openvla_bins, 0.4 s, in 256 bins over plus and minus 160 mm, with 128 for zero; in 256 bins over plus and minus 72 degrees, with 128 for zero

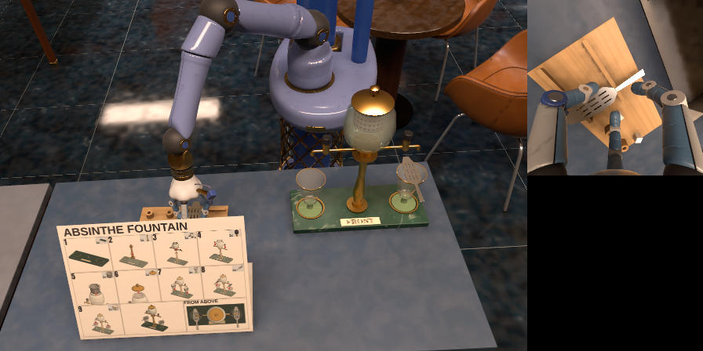R -204 126 1278, 5 85 52, -88 29 -38, 54, tips 0 -35 147, 30 17 147, -30 18 147. Base. Camera 1065, -5 -67 -74

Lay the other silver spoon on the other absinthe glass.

129 133 131 128 128 128 90 128 129 128 127 127 128 128 128 128 128 128 128
